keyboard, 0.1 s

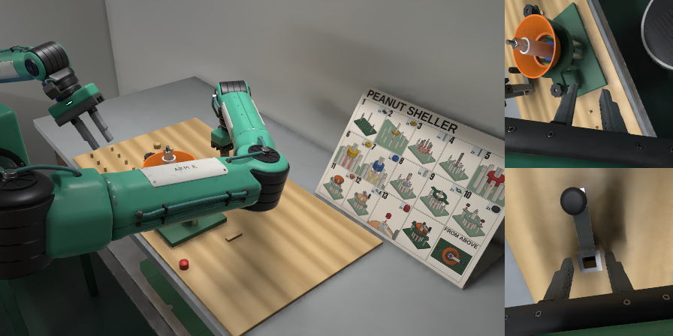R -43 685 1063, 0 100 0, -75 0 -66, 42. L -347 545 955, 50 83 -23, -86 50 -6, 30. Camera 723, 1 54 84, 100 -1 0

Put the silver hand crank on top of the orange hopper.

R> f3 z10
